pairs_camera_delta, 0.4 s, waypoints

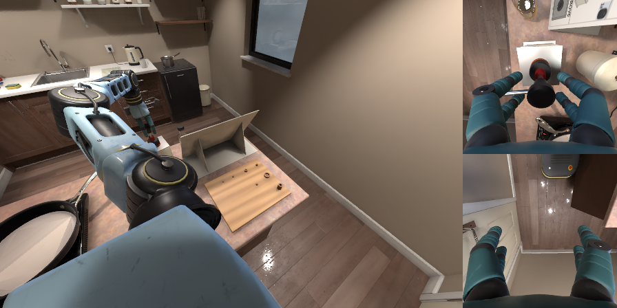R 495 248 168, 0 71 71, -53 -60 60, 112, tips 19 -66 131, 19 66 131, -19 66 131, -19 -66 131. L -392 -117 724, 0 71 71, 60 57 -56, 52, tips 18 34 131, 19 -34 131, -19 -33 131, -19 34 131. Base. Head 58 45. Camera 1579, 0 -71 -71

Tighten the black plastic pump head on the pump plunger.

R: position x=+0 y=+0 z=+0 rotation rx=+0.1 ry=+0.0 rz=+0.0 | L: position x=-1 y=-41 z=-40 grip=-1 thumb thumb_x=+0 thumb_y=+0 thumb_z=-1 index index_x=+0 index_y=+0 index_z=+0 middle middle_x=+0 middle_y=+0 middle_z=+0 ring ring_x=+0 ring_y=+0 ring_z=+0 | base forward=+0 left=+0 turn_left=+0.0 | head pan=-0.1 tilt=+0.0
